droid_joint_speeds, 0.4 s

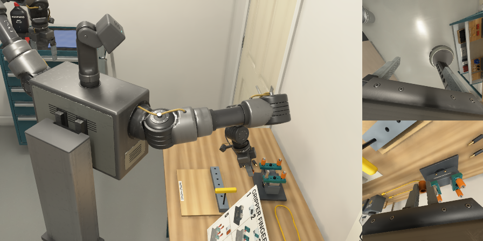R joints 103 51 -136 114 -71 -25 44, 449 -485 151, 14 -40 -91, 94 33 0, 18. L joints 0 136 -7 117 -60 38 124, 345 530 445, 0 0 -100, 0 -100 0, 110. Torso joints 930. Base. Camera -740 -729 1201, 74 37 -57, 48 -87 6

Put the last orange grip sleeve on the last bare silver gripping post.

[0.07, 0.13, 0.18, -0.49, -0.02, 0.21, -0.62, 1.00, 0.01, 0.01, 0.00, -0.01, -0.01, 0.02, -0.01, 0.00, -0.007, 0.000, 0.000, 0.000]
